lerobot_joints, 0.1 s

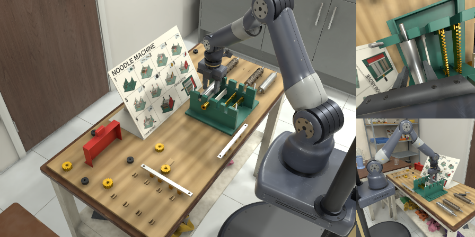R joints 26 49 82 0 49 70, 502 -212 855, 0 -1 -100, -99 10 0, 41. Torso joints 505. Base. Camera 46 876 1791, 35 -63 -69, -87 -50 1
{"j1.pos": 25.5, "j2.pos": 49.0, "j3.pos": 81.9, "j4.pos": -0.4, "j5.pos": 49.0, "j6.pos": 70.5, "grip.pos": 37, "t1.pos": 505.1, "forward.pos": 0.0, "left.pos": 0.0, "turn_left.pos": 0.0}

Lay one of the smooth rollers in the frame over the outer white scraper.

{"j1.pos": 25.5, "j2.pos": 49.0, "j3.pos": 82.0, "j4.pos": -0.4, "j5.pos": 48.9, "j6.pos": 70.4, "grip.pos": 44, "t1.pos": 505.1, "forward.pos": 0.0, "left.pos": 0.0, "turn_left.pos": 0.0}
